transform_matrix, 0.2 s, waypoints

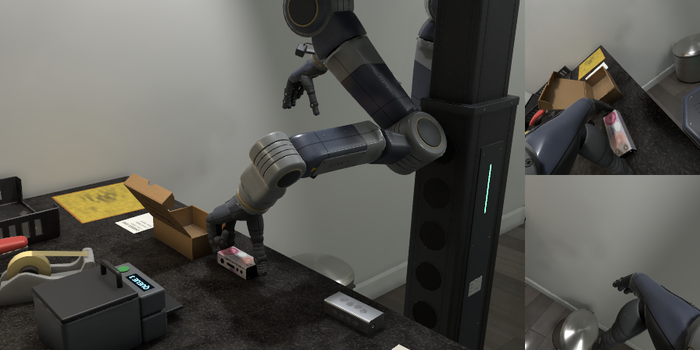R 439 -94 158, 0 0 -100, 100 0 0, 96, tips 15 -12 123, 21 106 124, 4 106 125, -13 107 122, -28 104 102. L 35 432 25, 0 0 -100, -100 0 0, 96, tips 15 12 123, 23 -106 124, 6 -106 125, -10 -40 66, -22 -39 59. Camera -704 1002 485, 73 -61 -31, -64 -77 0
right matrix: 0.000 1.000 -0.002 0.439 1.000 0.000 -0.001 -0.094 -0.001 -0.002 -1.000 0.158; gripper: 0.096; thumb: 0.015 -0.012 0.123; index: 0.021 0.106 0.124; middle: 0.004 0.106 0.125; ring: -0.013 0.107 0.122; little: -0.028 0.104 0.102
left matrix: 0.000 -1.000 0.001 0.035 -1.000 0.000 -0.004 0.432 0.004 -0.001 -1.000 0.025; gripper: 0.096; thumb: 0.015 0.012 0.123; index: 0.023 -0.106 0.124; middle: 0.006 -0.106 0.125; ring: -0.010 -0.040 0.066; little: -0.022 -0.039 0.059

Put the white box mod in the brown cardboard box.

right matrix: 0.000 1.000 -0.001 0.439 1.000 0.000 -0.001 -0.094 -0.001 -0.001 -1.000 0.158
left matrix: 0.000 -1.000 0.001 0.035 -1.000 0.000 -0.001 0.432 0.001 -0.001 -1.000 0.014; middle: 0.005 -0.106 0.125; little: -0.021 -0.039 0.059
